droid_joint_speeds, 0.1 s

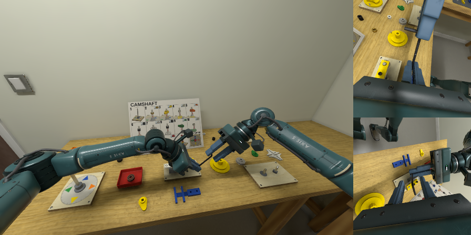R joints 58 49 -46 101 -71 84 -142, 445 -141 986, -10 70 -70, -10 70 71, 40. L joints 74 26 -80 104 -99 51 -6, 438 -84 932, 11 -70 -71, -99 -16 0, 5. Torso joints 357. Base. Camera 121 -1 1314, 89 -1 -46, -1 -100 0

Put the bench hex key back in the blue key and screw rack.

[0.15, 0.10, 0.09, -0.12, 0.14, 0.24, -0.04, 0.63, 0.00, 0.00, 0.00, 0.00, 0.00, 0.00, 0.00, 0.96, 0.000, 0.000, 0.000, 0.00]
